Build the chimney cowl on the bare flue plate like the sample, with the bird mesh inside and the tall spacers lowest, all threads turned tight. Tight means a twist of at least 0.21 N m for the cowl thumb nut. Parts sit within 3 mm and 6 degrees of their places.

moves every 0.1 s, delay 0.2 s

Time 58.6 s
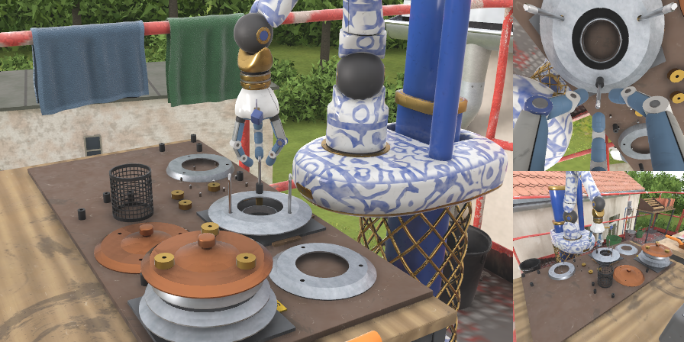C521 R499608550504600504414502551031t500477647i521512646m480512647e549494585

R491512533499498500500
R489520539499498500500
R489523542499497500500
R489524542499497501500
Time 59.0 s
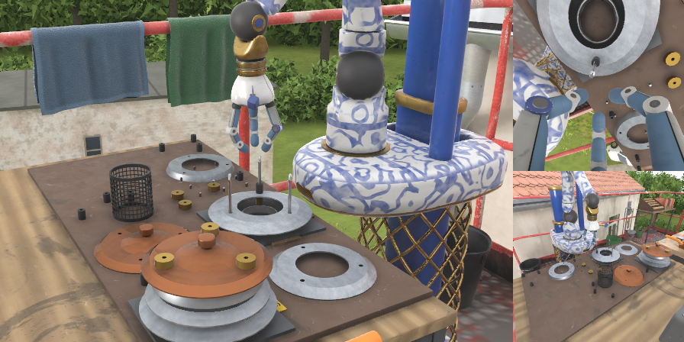C521 R496606560504600503413502549031t500477647i521512646m480512647e549493592

R489524542499498501500e487504478
R489523539499498501500
R490521532500498501500
R493519523500498501500
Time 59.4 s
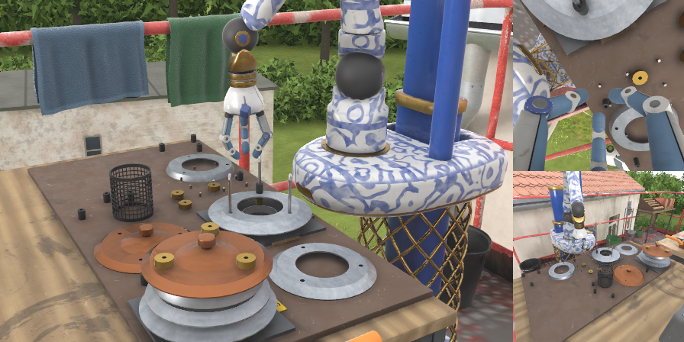C521 R492617580504600501411503545031t500477647i521512646m480512647e545494586

R496515511
R499510503
hold
R500501500
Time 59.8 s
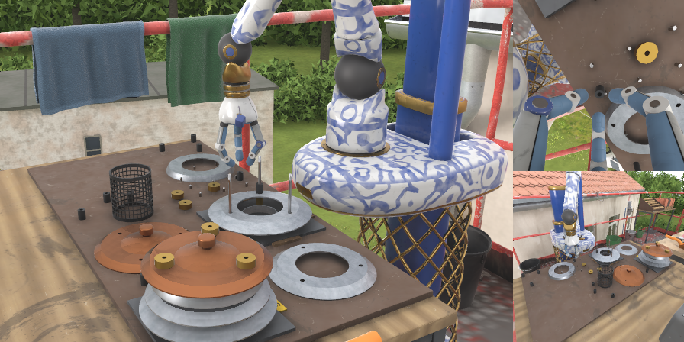C521 R489625590503600500410503543031t500477647i521512646m480512647e535497579

hold
hold
R499503500t500502500i498499500m502499500
R499508501t500503499i497498499m505497498
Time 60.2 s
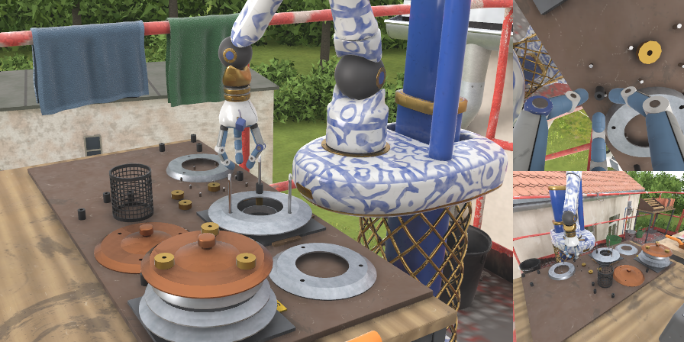C521 R489627590503600500410503543031t500477647i521512646m480512647e534498578

R499512501t500502500i499500500m502499500
R500512500t500504500i497498500m504497500
R500509500i497499501
R500506500t500504500m504498500
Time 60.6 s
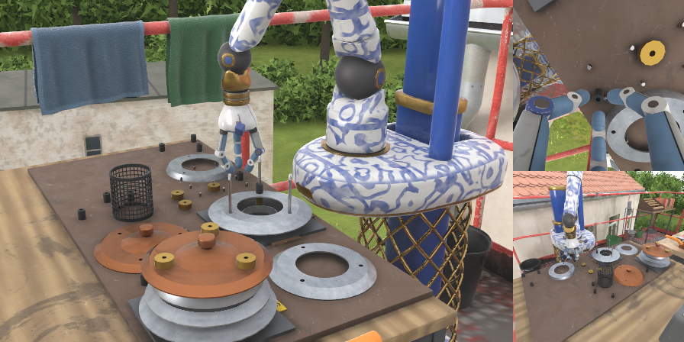C521 R489629590503600501410503543026t500479646i519511646m482510646e531500576

Rt500504500i496498500m504498500
Rt500504500i496497500m504498500
Rt500504500i496497500m504497500
Rt500504500i496497500m504497500
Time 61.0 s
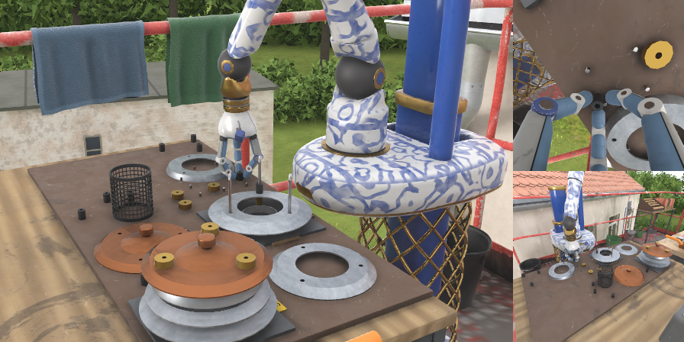C521 R488633590503600501410503543018t500483646i516509647m486508647e528501575

Rt500499500i495498500m500500499
R500499500t500503499i496498498m504498498
R500494500t500508496i491495494m510494494
R500489501t500511495i490494493m513492493
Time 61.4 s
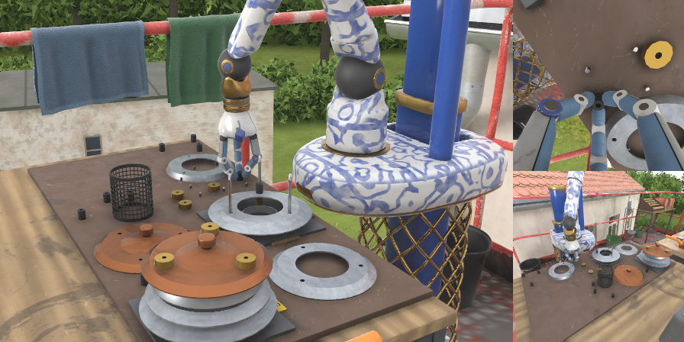C521 R489633590503600500410503543012t500486647i512507647m489507647e528501575

R500488501
R500490500
R500494500m511493494
hold
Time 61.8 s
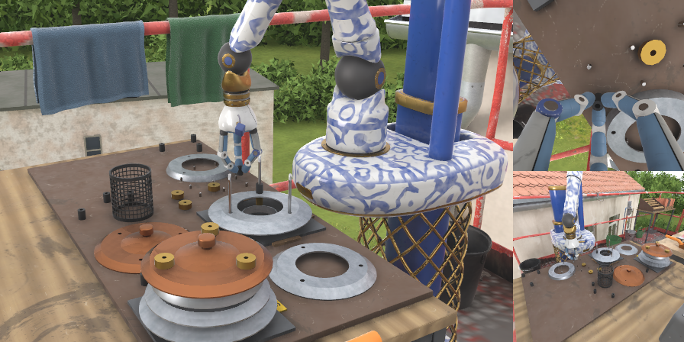C521 R489629591503600500410503543009t500487646i511506646m490506646e532499577

hold
hold
R501495497
R502490492i491494495m510492494
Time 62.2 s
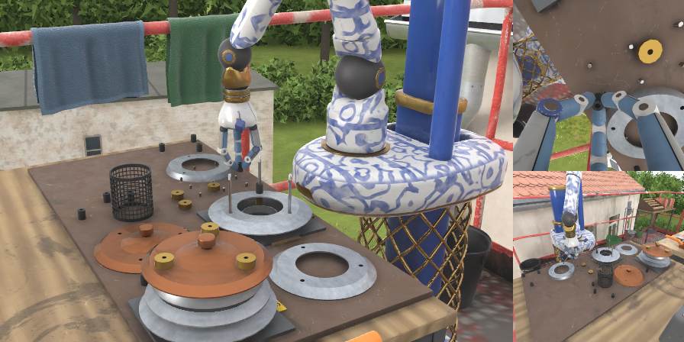C521 R488628591503600500410503543009t500487646i511506646m490506646e533498578

R505484481500501500500
R508478470
R512474462500501500500
R514472460500502499500t500511495i490493494m512491493
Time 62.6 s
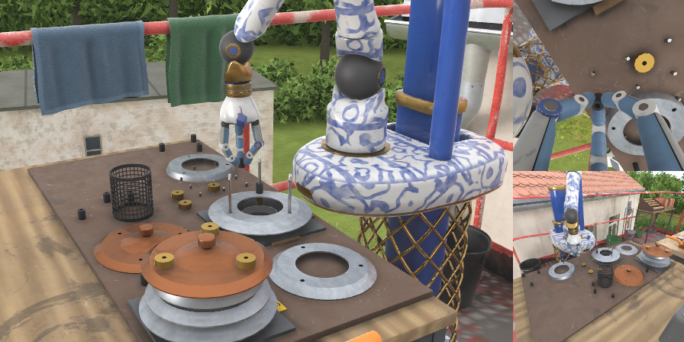C521 R489623586503600500410502543009t500487646i511506646m490506646e538496580

R515471460500502499500t500512494i488492493m513490492
R516470459500502499500t500513493i487491492m515489490
R518472458500502499500m514489490
R519475457500502500500
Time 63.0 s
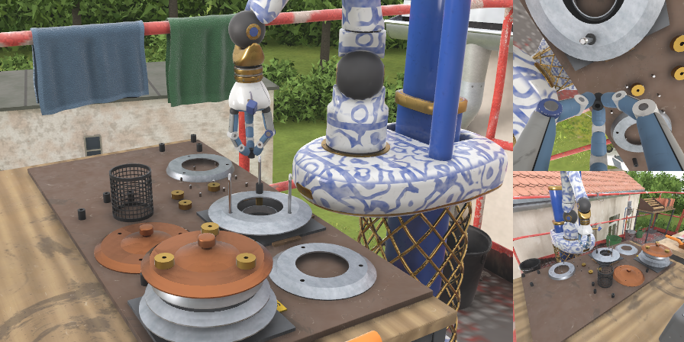C521 R496609566503600501411502545009t500487646i511506646m490506646e549493593

R520483455500502500500
R521491452499502499500
R521496451499502499500
R520499455499503499500
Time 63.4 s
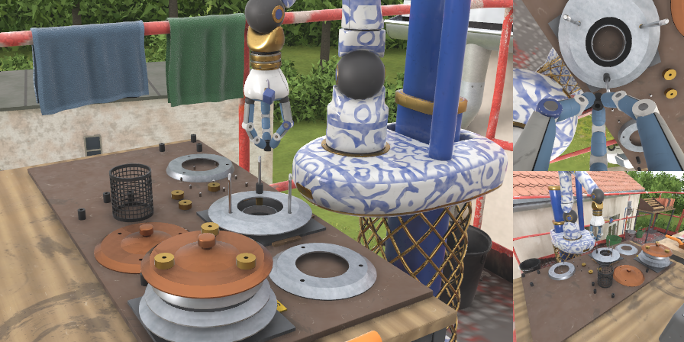C521 R504600546502600501412501548009t500487646i511506646m490506646e550493597

R517501463
R512503472
R507507484e505503483
R503509494499501500500
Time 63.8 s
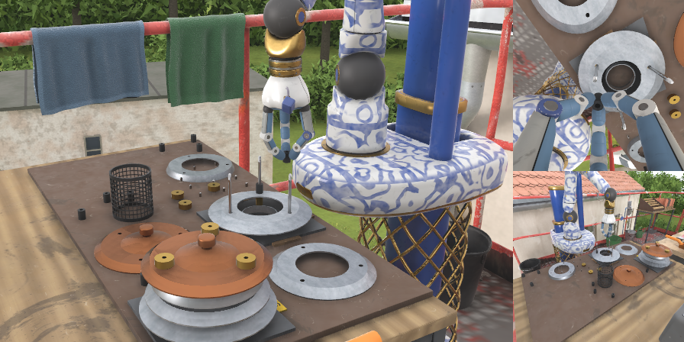C521 R513600527503600501413502550009t500487646i511506646m490506646e552494585

R500506498
Ri487491492m513488491
hold
hold
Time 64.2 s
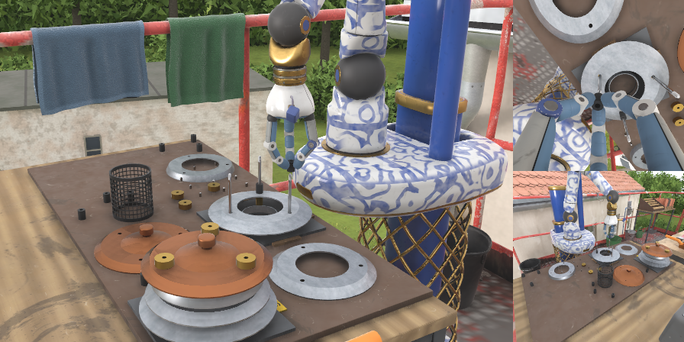C521 R514602525503600500414502551009t500487646i511506646m490506646e553495580

R500501501
R500503501
R500504501
R500504500
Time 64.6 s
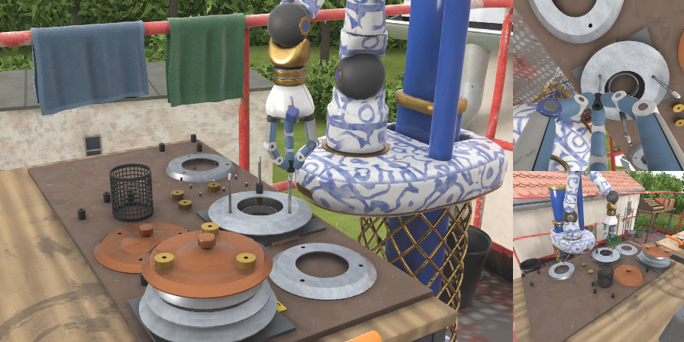C521 R514603525503600500414502551009t500486646i510506646m490505646e553495580

R500506500
R500509500
R500516500
R500522500
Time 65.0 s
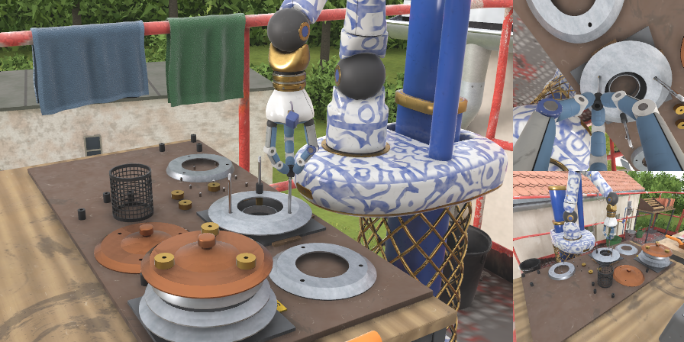C521 R514606525503600500414502551009t500486646i510506646m490505646e553495578

R500527500
R500528499t500514493i488491493
R500524500
R500519500t500511494i491493494m510491493
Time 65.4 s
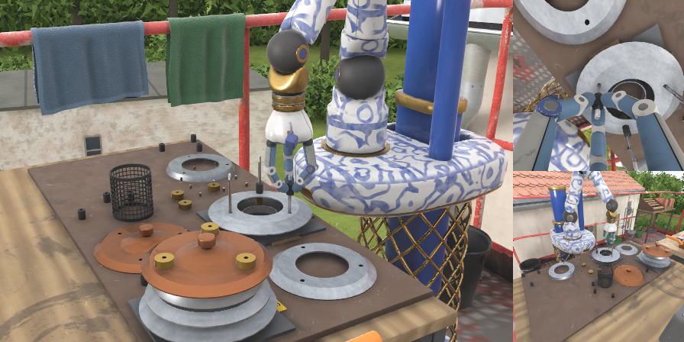C521 R514616525503600500414502551009t500487646i510506646m490505646e553497570

R500513500t500504498i497497498m503497498
R500507500t500499500i500500499m499500500
R500503500t500499500i501501500m499500500
Rt500498500i501501500m499501500
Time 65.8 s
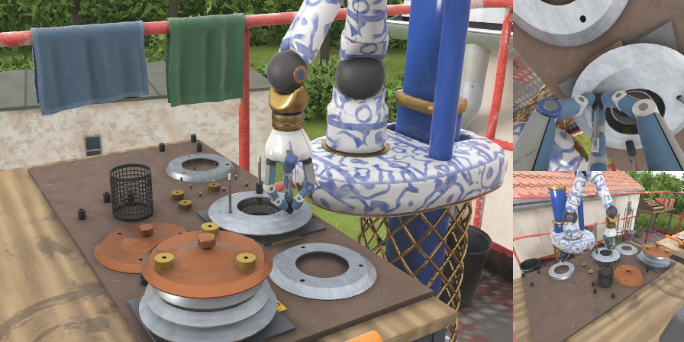C521 R514624525503600500414502551010t500486646i511506646m489506647e552500563

Rt500498500i502501500m498501500
Rt500494500i505503500m494503500
Ri506503500m493504500
hold
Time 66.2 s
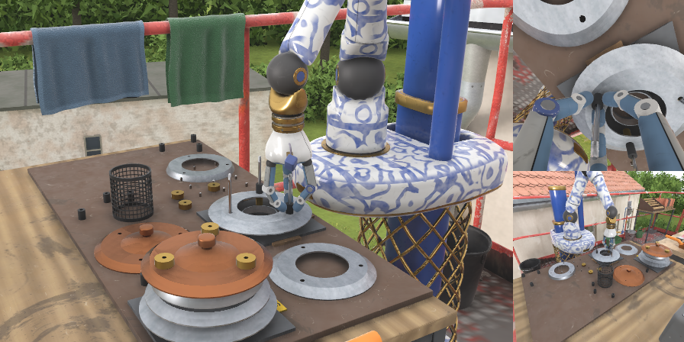C521 R514624525503600500414502551015t500483647i513507646m487507647e552500563

Rm497502500
R500498500t500498500i503502501m498502500
R500491500
R500481500i502501500
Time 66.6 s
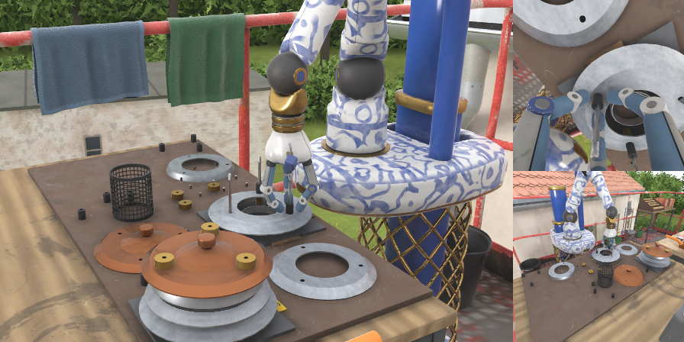C521 R514624525503600500414502551027t500479647i518510646m481511647e552500563

R500467501
R499459501
R496461502501502500500
R491470504501506500500
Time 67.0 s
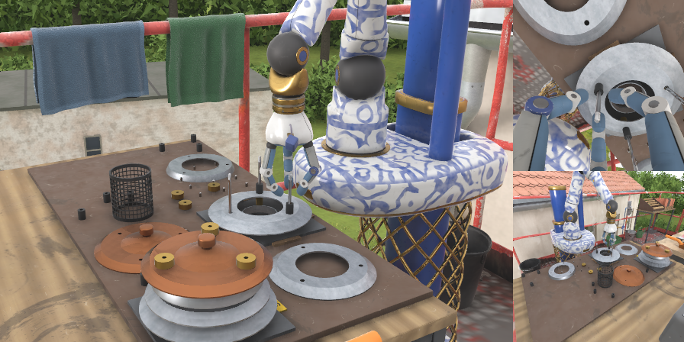C521 R514613525503600499414503551030t500477647i520511646m480512647e553497570

R482484508501512500500
R470495513501519500500
R460501516501525500500
R454504519501529500500e492507477
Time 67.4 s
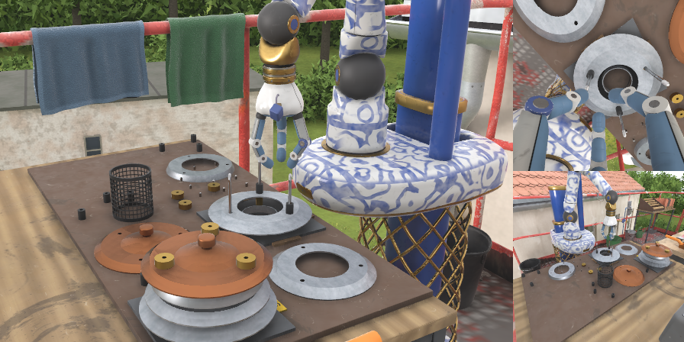C521 R507602528502600500422502562031t500477647i520511646m480512647e552495579

R451504520501531501500
R450504520501532501500
R450504521501532501500
R451504520501531501500
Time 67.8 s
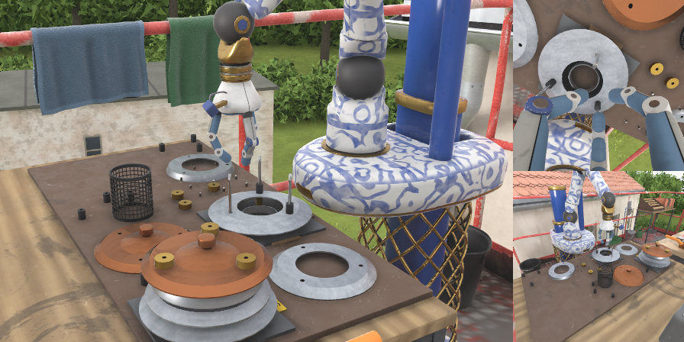C521 R490603535503600500451501587031t500477647i520511646m480512647e548498570

R451504520501531501500
R451504520500531502500
R451504521500531502500
R451504521501531501500
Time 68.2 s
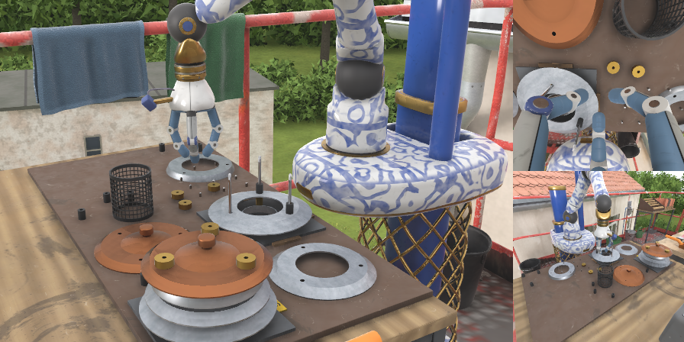C521 R465606546502600500504500600031t500477647i520511646m480512647e537505559

R450504520501531501500
R452504519500529502500
R459506517500526502500
R468511513500521501500
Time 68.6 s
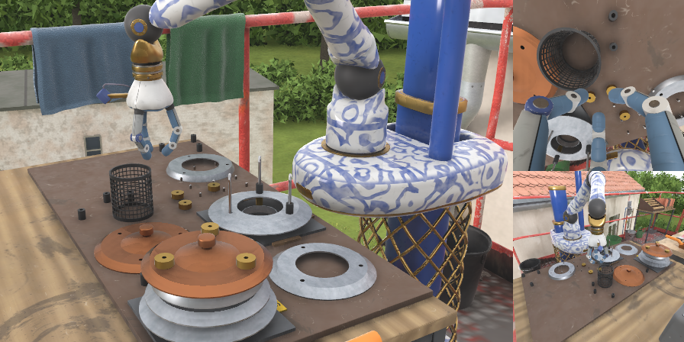C521 R445607554502600500545499589031t500477647i520511646m480512647e521516552

R481521507500512501500
R492529503500505501500
R498531500
R500529500
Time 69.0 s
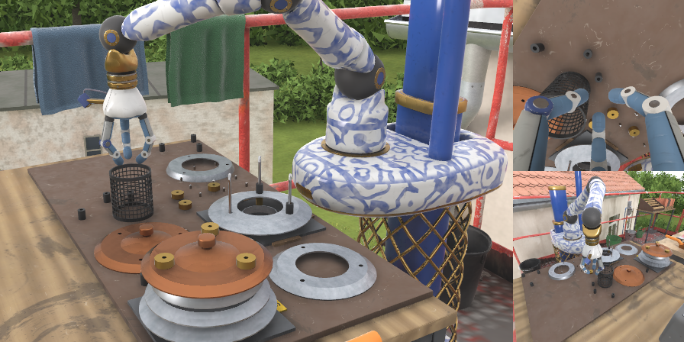C521 R431614560501600500570499571031t500477647i520511646m480512647e508526551

R500522499
R500513500e498507495
hold
hold
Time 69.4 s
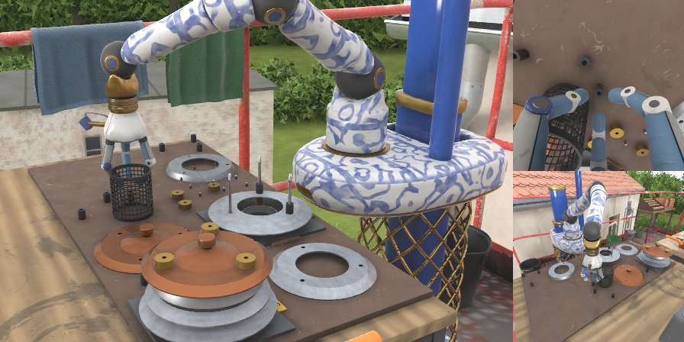C521 R431627560500600500571499570031t500477647i520511646m480512647e505531550

hold
hold
R500504500t500501500m501499500
R500509500t500504499i496498499m505497498
R500512500t500502500i498499500m502498500
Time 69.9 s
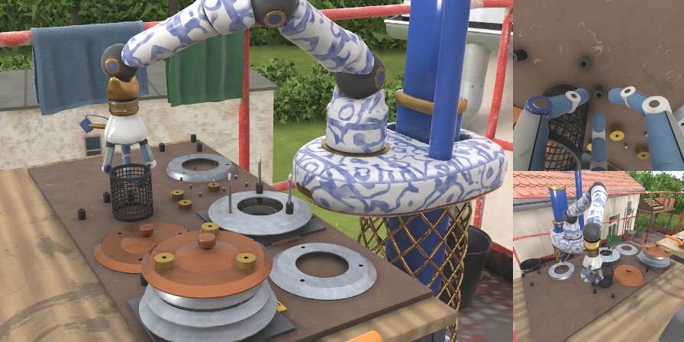C521 R431627560500600500571500570031t500477647i520511646m480512647e505532549

R500513500t500505500i496498500m504497500
R500510500i497498501
R500506500t500505500i496498500m504498500
Rt500505500i496498500m504498500
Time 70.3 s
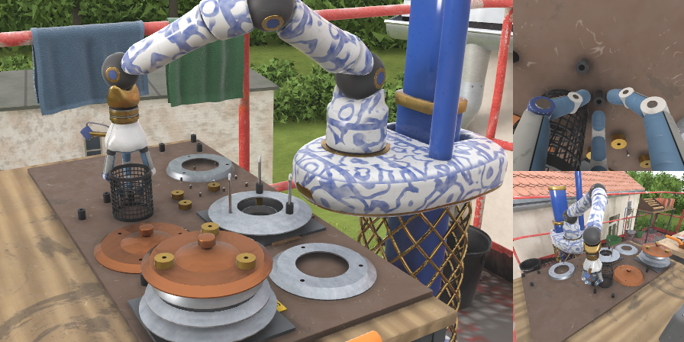C521 R431632560500600500571500570024t500480646i518510646m483510646e504534548

Rt500505500i495498500m504498500
Rt500505500i496498500m504498500
Rt500505500i496497500m504497500
Rt500504498i494496497m506497497
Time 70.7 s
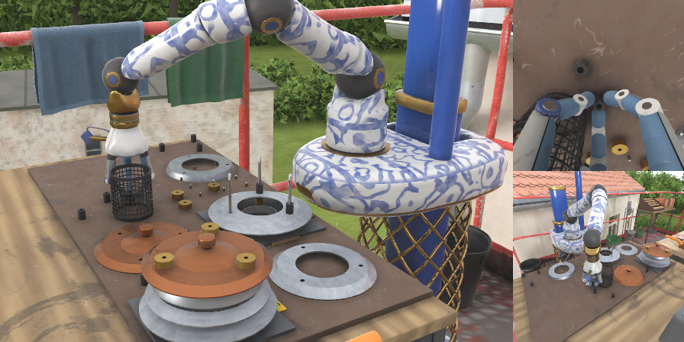C521 R431634560500600500571500570013t500486647i514508647m487507647e503535548

R500499500t500508495i488493493m512493493
R500494500t500512492i483490488m517490488
R500489501i484491490m516491490
R501488501m515491490
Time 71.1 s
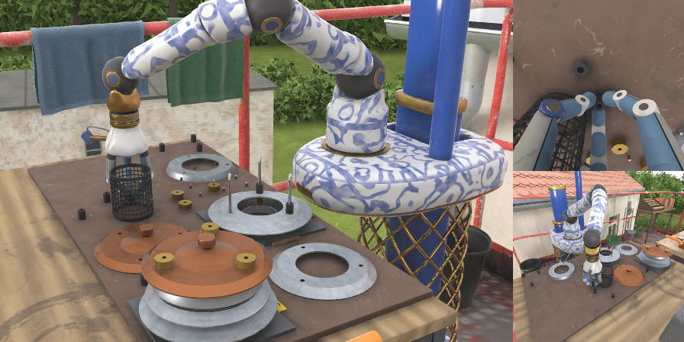C521 R431634560500600500571500570010t500488647i512507647m489507647e503535548

R501489500i486492491
hold
hold
hold
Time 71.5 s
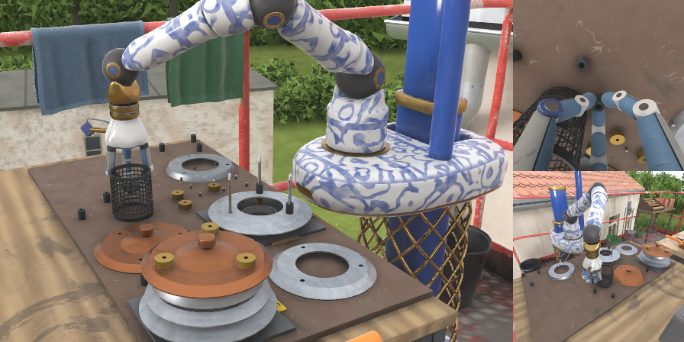C521 R431629561500600500571500570009t500488646i511507646m489506646e505532549

R500492500
R500483500
R500470500
R501461500500499500500
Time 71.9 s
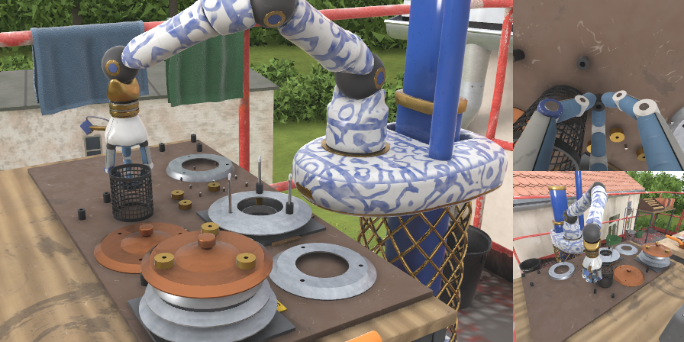C521 R431627560500600500571500570009t500488646i511507646m489506646e505531549

R507464497500495500500
R513471493500488500500
R523480485500477500500
R534488479500468500500
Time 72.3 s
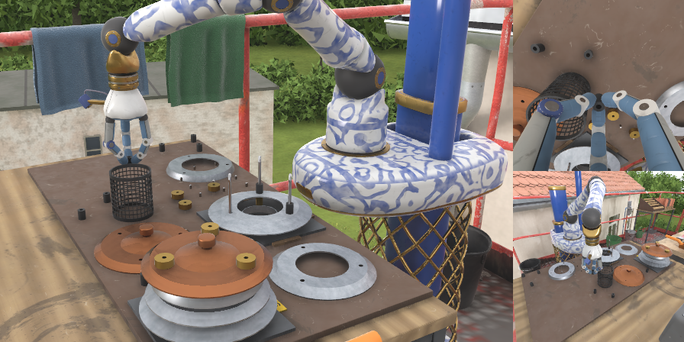C521 R432613560500600500569500573009t500488646i511507646m489506646e510524551

R540492475500462499500e534478502
R543493473500459499500
R544494473500458500500
R544494473500458500500
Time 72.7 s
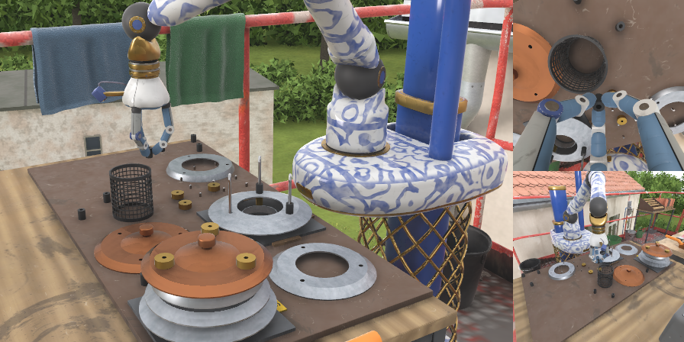C521 R443606552499600500537501593009t500488646i511507646m489506646e523514552

R543494472501458499500
R543493472501459499500i486491491m514490491
R542493473500460499500
R539494476499462500500
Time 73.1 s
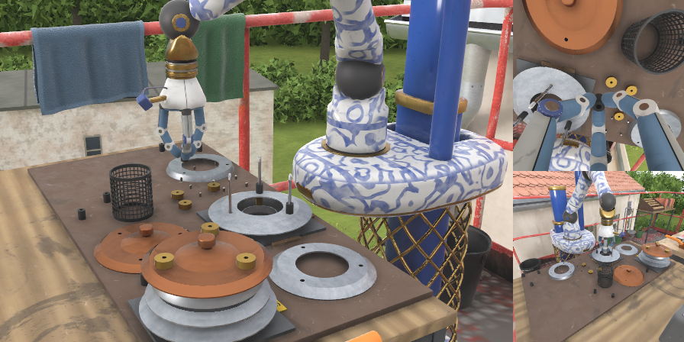C521 R465603538499600500465500594009t500488646i511507646m489506646e537505558

R531497480500469500500
R523499485500478499500
R513504492500488499500
R505507497500496499500
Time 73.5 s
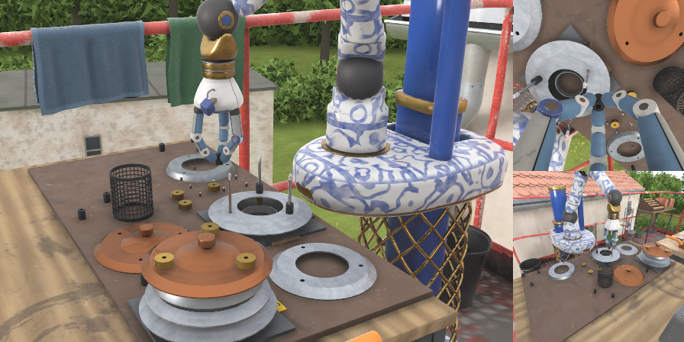C521 R480601528499600500423499564009t500488646i511506646m489506646e544500565

R501505499
hold
R500500501500500500500
hold
